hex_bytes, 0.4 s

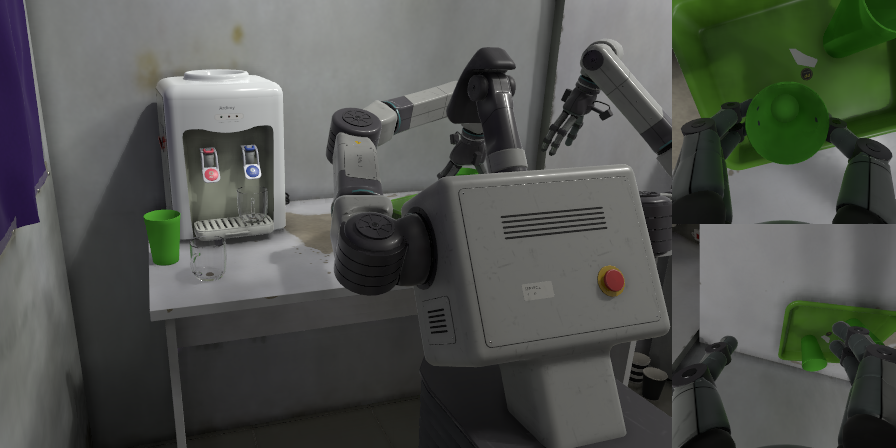R 577 312 1528, -24 95 22, -67 0 -74, 105, tips 0 -62 146, 12 61 147, -12 61 147. L 316 427 1475, -9 96 27, 94 0 34, 62, tips 0 44 145, 12 -35 146, -12 -36 146. Camera 515, 0 33 94, 100 -1 0

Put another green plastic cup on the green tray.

7FF8008008008008002978008008008008008008008008008008008008008008007488008297FF8007C48018007B9801
